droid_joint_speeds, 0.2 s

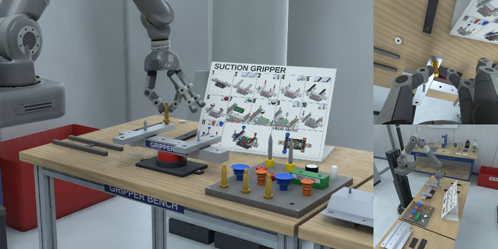R joints -15 35 -6 104 -13 46 60, 606 71 156, 4 -7 -100, 48 -87 8, 7, tips 0 -16 175, 30 106 172, 0 15 177, -30 99 175. Torso joints 900. Base. Camera -641 -1367 555, 66 71 -24, 73 -68 -1

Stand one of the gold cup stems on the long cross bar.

[0.00, 0.04, 0.00, 0.00, 0.02, -0.05, 0.02, 1.00, 0.000, 0.000, 0.000, 0.000, 0.000, 0.000, 0.000, 0.000, 0.000, 0.000, 0.000, 0.000, 0.000, 0.000, 0.000, 0.00]
